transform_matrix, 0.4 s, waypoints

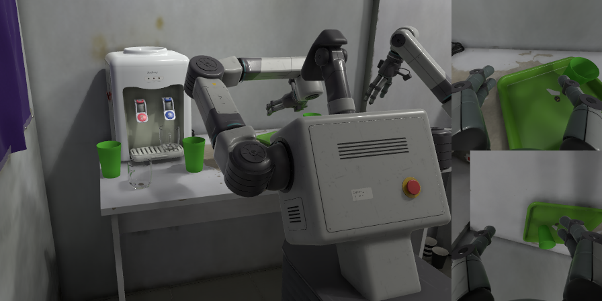R 657 -431 203, 28 17 -95, -51 86 0, 105, tips 0 -62 146, 12 61 147, -12 61 147. L 733 -86 157, 85 -4 -52, -4 -100 0, 105, tips 0 61 145, 12 -61 147, -12 -61 147. Camera -641 560 515, 90 -27 -33, -29 -96 1
right matrix: -0.811 -0.514 0.279 0.657 -0.485 0.858 0.170 -0.431 -0.327 0.002 -0.945 0.203; gripper: 0.105; thumb: 0.000 -0.062 0.146; index: 0.012 0.061 0.147; middle: -0.012 0.061 0.147
left matrix: 0.517 -0.041 0.855 0.733 -0.019 -0.999 -0.036 -0.086 0.856 0.003 -0.518 0.157; gripper: 0.105; thumb: 0.000 0.061 0.145; index: 0.012 -0.061 0.147; middle: -0.012 -0.061 0.147

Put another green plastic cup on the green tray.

right matrix: -0.811 -0.514 0.280 0.657 -0.485 0.858 0.169 -0.431 -0.327 0.002 -0.945 0.203; gripper: 0.106
left matrix: 0.739 0.200 0.643 0.681 0.149 -0.980 0.133 0.054 0.657 -0.003 -0.754 0.163; thumb: 0.000 0.062 0.145
